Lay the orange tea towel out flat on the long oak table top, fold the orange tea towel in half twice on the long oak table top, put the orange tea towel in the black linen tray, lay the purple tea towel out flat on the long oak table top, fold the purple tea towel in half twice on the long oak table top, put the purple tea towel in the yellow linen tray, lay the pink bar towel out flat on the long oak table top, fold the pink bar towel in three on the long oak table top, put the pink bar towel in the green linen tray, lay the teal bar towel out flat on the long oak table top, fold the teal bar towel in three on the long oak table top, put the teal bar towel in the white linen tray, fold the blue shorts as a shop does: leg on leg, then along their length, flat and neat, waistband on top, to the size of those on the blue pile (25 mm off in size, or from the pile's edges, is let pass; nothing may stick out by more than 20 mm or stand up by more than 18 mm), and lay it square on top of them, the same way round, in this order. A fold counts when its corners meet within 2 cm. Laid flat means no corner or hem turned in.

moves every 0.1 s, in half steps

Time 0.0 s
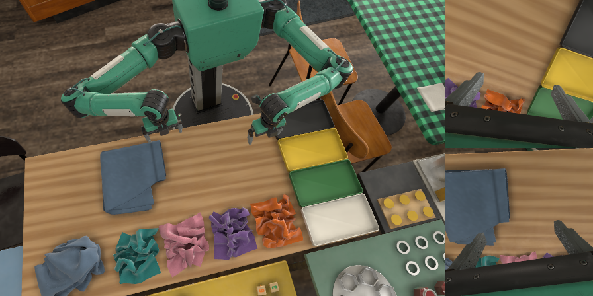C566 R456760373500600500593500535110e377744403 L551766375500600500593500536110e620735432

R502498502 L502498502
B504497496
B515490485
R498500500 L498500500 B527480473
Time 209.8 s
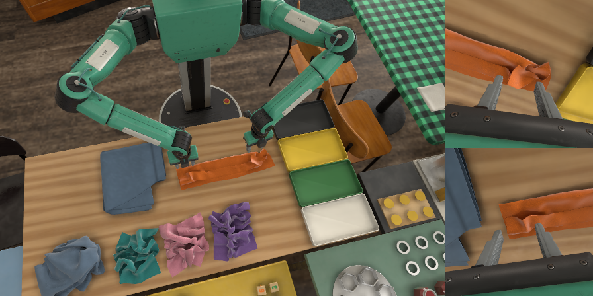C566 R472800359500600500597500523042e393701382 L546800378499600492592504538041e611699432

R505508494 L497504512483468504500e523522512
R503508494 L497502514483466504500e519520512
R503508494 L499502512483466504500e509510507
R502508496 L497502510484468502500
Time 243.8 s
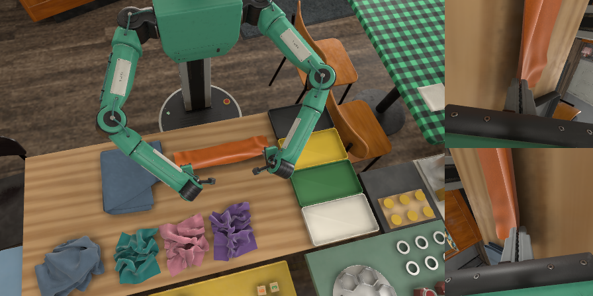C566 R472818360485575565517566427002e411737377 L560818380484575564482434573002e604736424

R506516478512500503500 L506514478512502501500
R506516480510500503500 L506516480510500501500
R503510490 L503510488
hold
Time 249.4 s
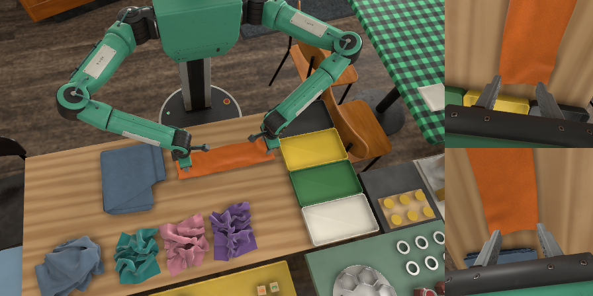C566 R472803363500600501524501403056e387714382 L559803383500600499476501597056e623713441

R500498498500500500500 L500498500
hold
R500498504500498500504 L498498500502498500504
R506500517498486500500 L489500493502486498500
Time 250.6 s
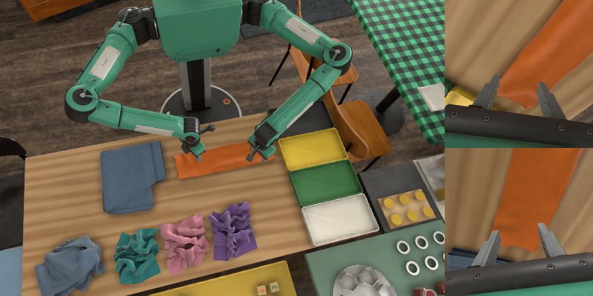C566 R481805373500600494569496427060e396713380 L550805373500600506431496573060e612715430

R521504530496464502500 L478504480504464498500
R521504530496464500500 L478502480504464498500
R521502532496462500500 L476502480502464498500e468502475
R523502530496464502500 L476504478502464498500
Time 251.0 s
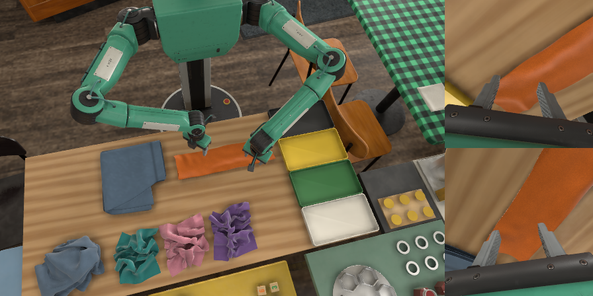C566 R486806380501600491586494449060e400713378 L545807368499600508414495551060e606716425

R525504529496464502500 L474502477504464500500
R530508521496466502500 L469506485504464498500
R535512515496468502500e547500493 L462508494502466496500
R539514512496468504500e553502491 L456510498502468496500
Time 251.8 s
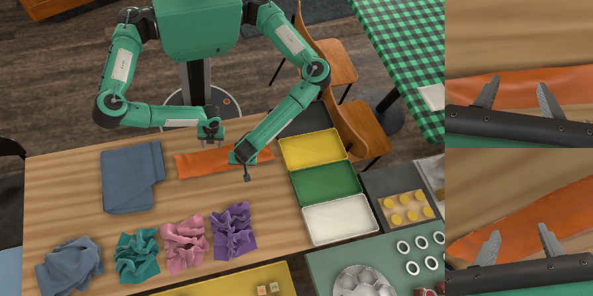C566 R501811386502599486600497497060e419714375 L529811363497599514400497502060e592719416

R539510514494468501500 L458510500504468498500
R539510512494468501500 L458510502504470498500
R537510512496470504500 L462510500502472496500
R523506508498482502500 L476506502502482496500
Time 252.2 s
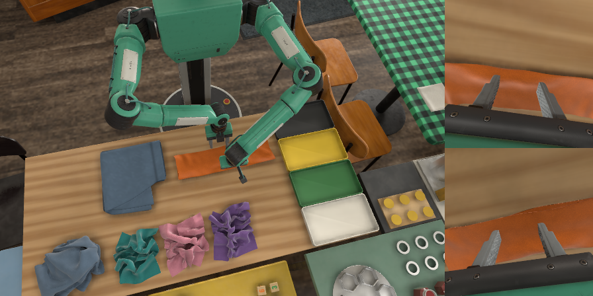C566 R509814388504599483598500520060e429716375 L520813363496599516402500480060e585722412

hold
hold
R498498502500500500500
hold
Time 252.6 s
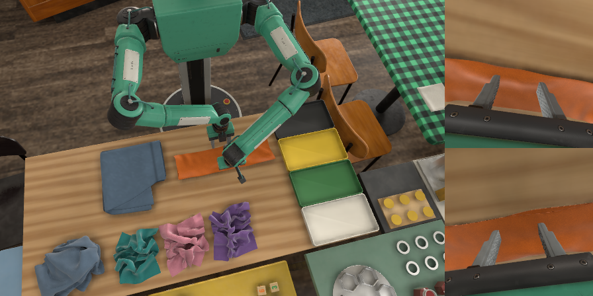C566 R510814389504599483597500523060e430716375 L519814363496599517403500477060e584722412

R500500500 L500500502
R502510496 L497512508
R505522490 L494524516
R507528489498500500500 L494530522500500502500
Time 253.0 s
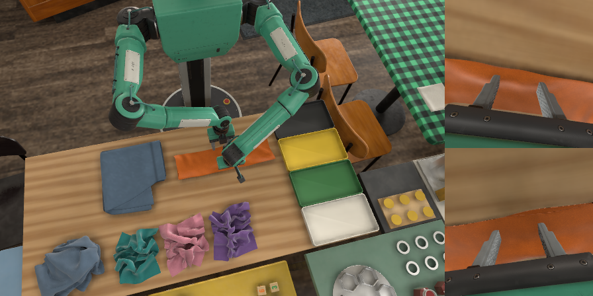C566 R511818387504599483597500523060e430718375 L518817365496598517403500477060e584723412

R505526490 L494528520
R503514494 L497516514
hold
hold
hold
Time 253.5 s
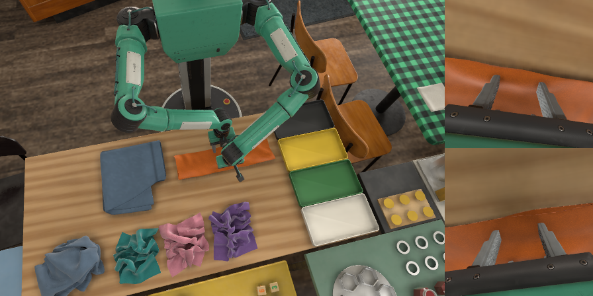C566 R512820386504598483597500523060e431720375 L518821367496598517403499477060e585726412

hold
R500508504 L500506500
R497516506 L500514498
R497520506 L502518498
R498516504 L502514498
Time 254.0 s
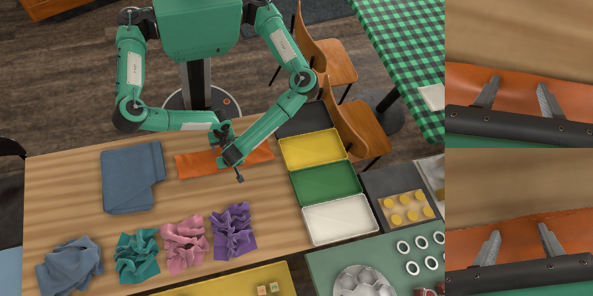C566 R512823386504598483597500523060e432722375 L518823366495598517403499477060e584727412

R498510504 L500508500
hold
L500502502
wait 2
R498506502502500500497 L500502502500500500497
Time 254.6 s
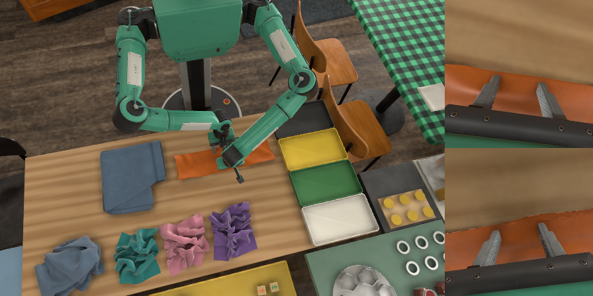C566 R511824386504598482597500523060e432723375 L518824366496598517403500477060e584728412

L500502502500500500496
R498506502500500500497 L500502502500500500508
L500502502500500500497
R500506502500500500497
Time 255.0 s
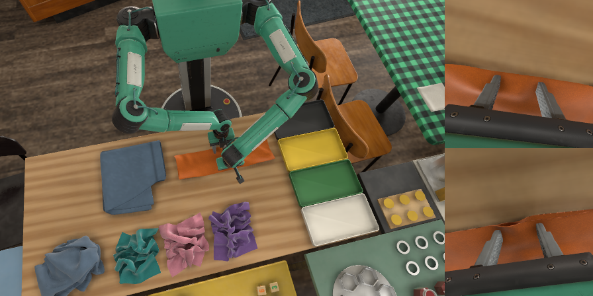C566 R511824386504598483597500523055e432723375 L518824366496599517403500477057e584728412

hold
R498506502500500500497 L500502502500500500497
hold
R498506502500500500497 L500502502500500500497
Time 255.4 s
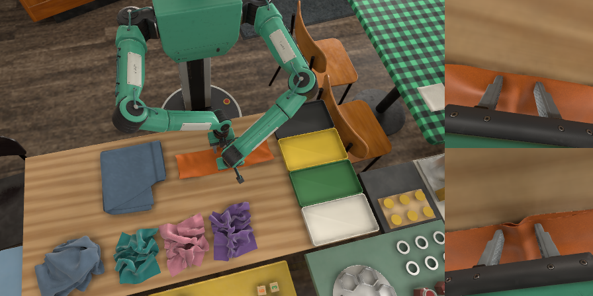C566 R511824386504598483597500523049e432723375 L518824366496599517403500477051e584728412

hold
R500506502500500500497 L500502502500500500497
hold
R498506502500500500497 L500502502500500500497
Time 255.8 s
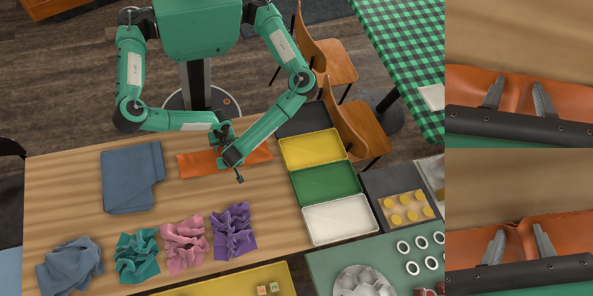C566 R512824386504598483597500523044e432723375 L518824366496599517403500477046e584728412

hold
R498506502502500500497 L500502502500500500497
hold
R498506502500500500497 L498502502500500500497
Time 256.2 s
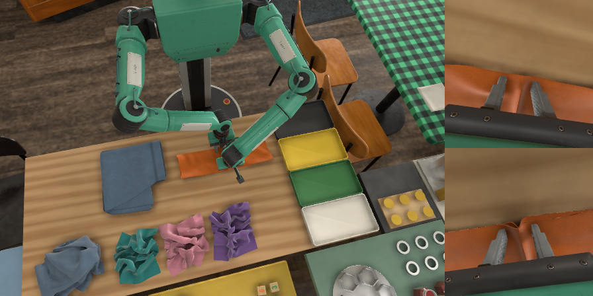C566 R511824386504598483597500523039e432723375 L518824366496599517403500477040e584728412

hold
R500506502500500500497 L500502502500500500497
hold
R498506502500500500497 L500502502500500500497
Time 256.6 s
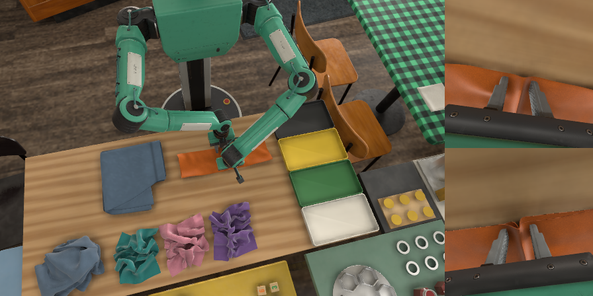C566 R512824386504598483597500523034e432723375 L518824366496599517403500477035e583728412

hold
R498506502500500500497 L500504502500500500497
hold
R498506502500500500497 L500502502500500500497
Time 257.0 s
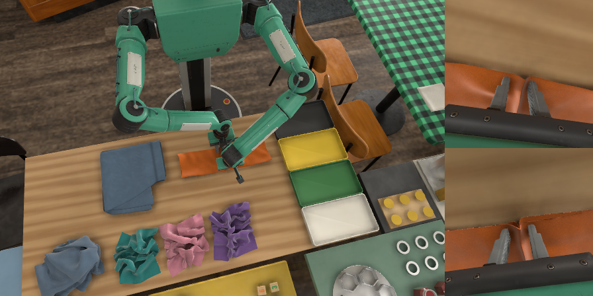C566 R511824386504598483597500523029e432723375 L518824366496599517403500477029e583728411

hold
R498506502500500500497 L500502502500500500497
hold
R500506502500500500497 L500504502500500500497
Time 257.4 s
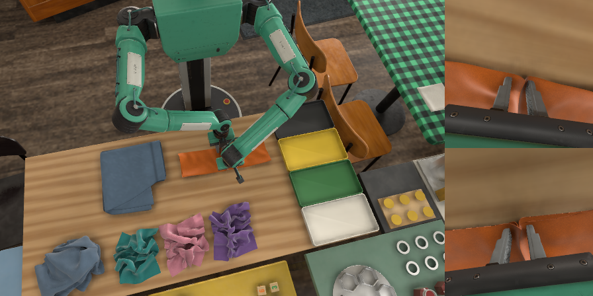C566 R511824386504598483597500523025e432723375 L518824366496599517403500477024e583728412

hold
R498506502502500500497 L500502502500500500497
hold
R498506502500500500497 L500502502500500500497
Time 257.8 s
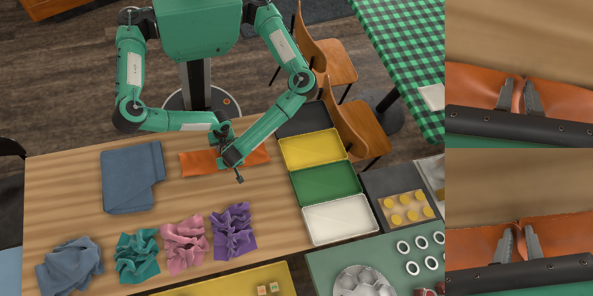C566 R511824386504598483597500523020e431723375 L518824366496598517403500477018e583728412

hold
R500506502500500500497 L500502502500500500497
hold
R498506502500500500497 L502502502500500500497
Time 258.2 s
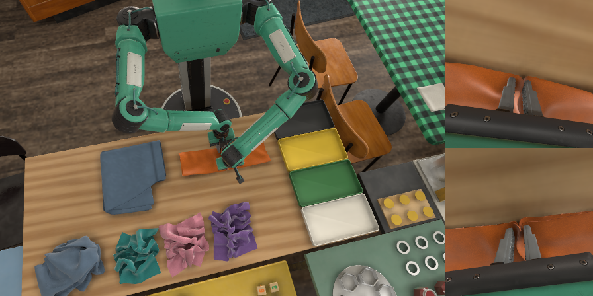C566 R511824386504598483597500523016e432723375 L518824366496599517403500477013e583728412

hold
R498506502500500502497 L502502502500500500497
hold
R500506502500500500497 L500502502500500500497
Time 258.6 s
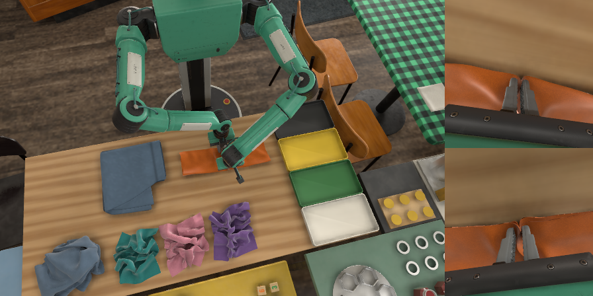C566 R511824386504598483597500524012e432723375 L518824366496599517403500477006e584728412

hold
hold
hold
R498506502500500500497
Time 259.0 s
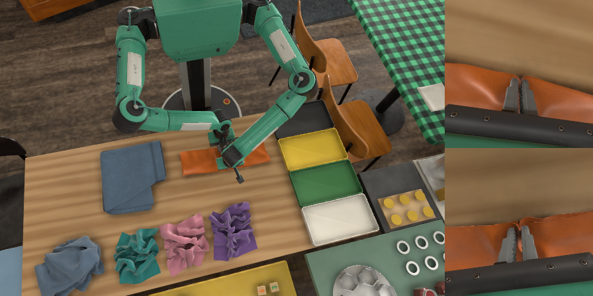C566 R512824386504598483597500524007e432723375 L518824366496599517403500477004e584728412

L502502502500500500504
R498506502502500500497
hold
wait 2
R496506502500502502497
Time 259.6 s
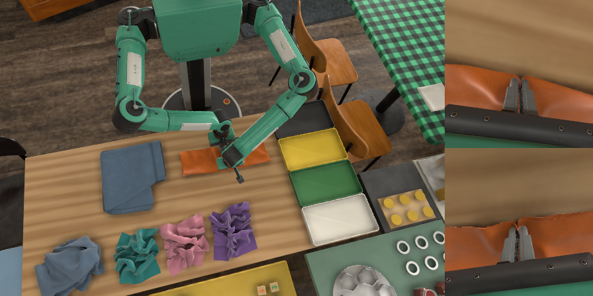C566 R512824386505598483597499524004e432723375 L518824366495599517403499477004e584728412

R496506502500502502504
hold
R498506502500500500500
hold
hold
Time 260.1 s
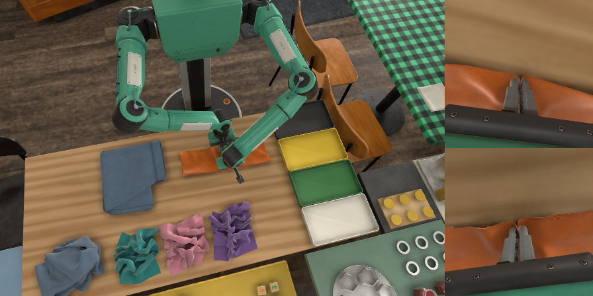C566 R512824386505598483597500524004e432723375 L518824366495599517403499477004e584728412

R494482501 L498476502
R490458501e490468501 L494452501
R490442501 L490438501e498464498
R492440503 L490436501
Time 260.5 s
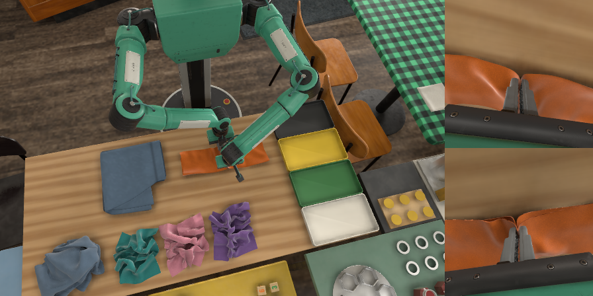C566 R510817386504598483597500524004e430717375 L517816366495598517403500477004e584723412

R494438503 L492436499
R494442501 L492444501
R494440499 L492442499
R492440497 L492440499
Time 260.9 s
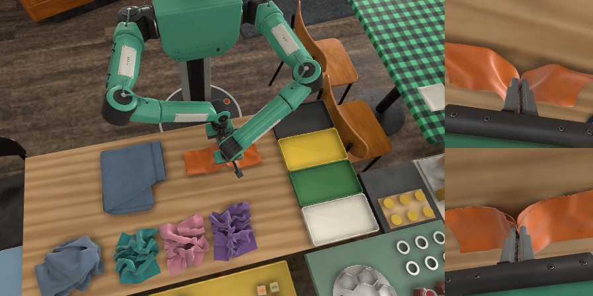C566 R509804386504598483597500524004e426708376 L515804366495599517403499477004e585716412

R484440498 L486440501
R478440498 L478442500
R476442496 L474442495
R476442496 L472442495
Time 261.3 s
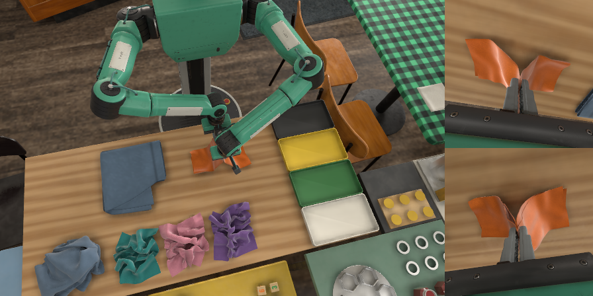C566 R505791385504598483597500524004e419701377 L511791365496599517403500477004e583710412

R476442496 L474440495
R476442496 L476442496
R478442496 L477442494
R477444494 L474444495
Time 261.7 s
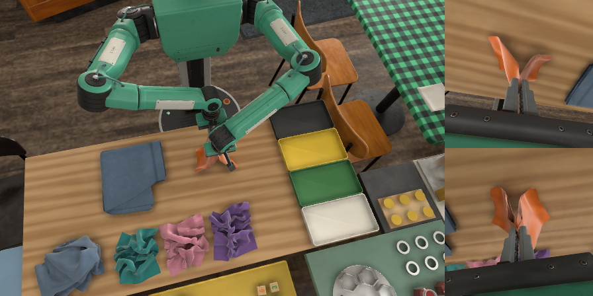C566 R500779384504598483597500524004e411694380 L506779363496599517403500477004e579704412

R467458493 L466456495
R457472492e452486515 L459470492
R451480491 L453480491e449494489
R449480491 L453480491e449492489
